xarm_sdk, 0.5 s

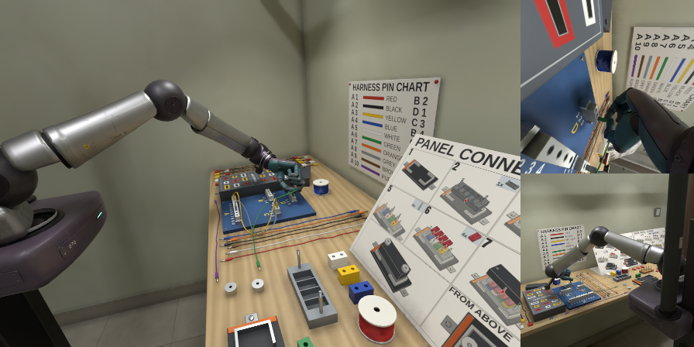R 685 200 52, 0 -79 -62, 100 0 1, 0, tips 12 43 105, 20 48 106, 7 45 63, -10 43 56, -22 41 51. Base. Camera 482 -495 405, 13 93 -35, 98 -18 -12
arm.set_servo_cartesian([685.5, 200.1, 51.7, 179.1, 51.9, 89.1])
arm.set_gripper_position(0)
arm.move_thumb(12.4, 42.5, 104.7)
arm.move_index(19.8, 48.2, 106.2)
arm.move_middle(6.8, 45.0, 62.7)
arm.move_ring(-9.9, 42.5, 56.0)
arm.move_little(-21.9, 41.4, 50.9)
base.move(0.0, 0.0, 0.0)

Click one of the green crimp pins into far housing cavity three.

arm.set_servo_cartesian([683.4, 210.2, 63.7, 179.6, 52.1, 89.6])
arm.set_gripper_position(5)
arm.move_thumb(15.5, 33.8, 106.7)
arm.move_index(17.8, 60.3, 107.4)
arm.move_middle(6.8, 42.0, 71.0)
arm.move_ring(-9.9, 40.5, 64.2)
arm.move_little(-20.9, 39.4, 56.9)
